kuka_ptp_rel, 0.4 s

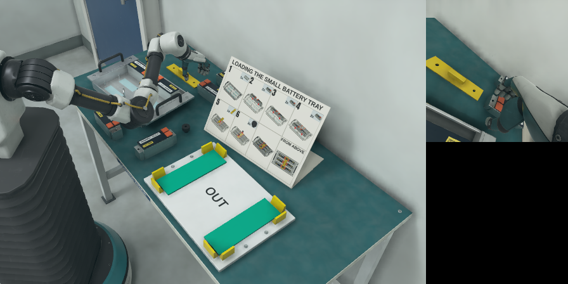R joints 25 44 86 20 -80 38, 509 -565 98, 0 1 -100, 73 -69 -1, 58, tips 15 10 124, 21 83 126, 4 83 125, -13 83 122, -28 86 109. Torso joints 335. Base. Camera -915 -766 1104, 71 6 -70, 8 -100 -1

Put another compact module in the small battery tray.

PTP_REL {A1 -2.11, A2 6.91, A3 -6.65, A4 7.26, A5 7.35, A6 -2.62}
GRIP(57.4)
